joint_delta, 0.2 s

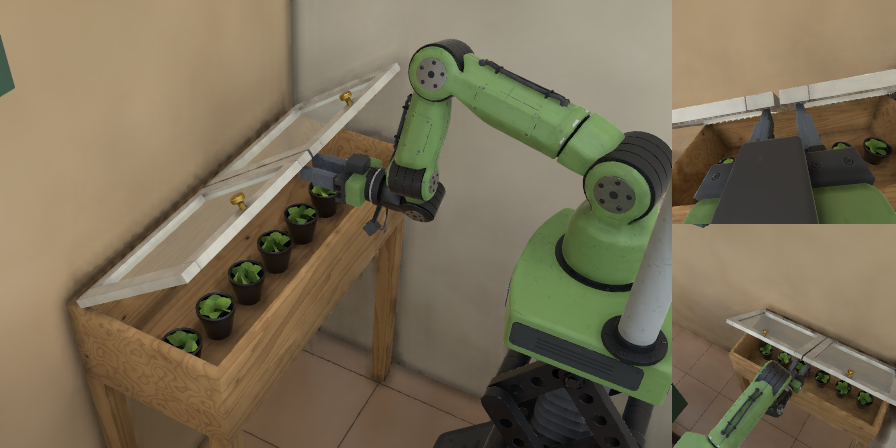R joints 10 73 17 116 43 -95 27, 562 -23 969, 100 0 -6, 0 -100 0, 34. Torso joints 289. Camera -37 1012 1838, 36 -68 -64, -88 -48 2

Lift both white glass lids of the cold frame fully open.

R467473463480507534547500
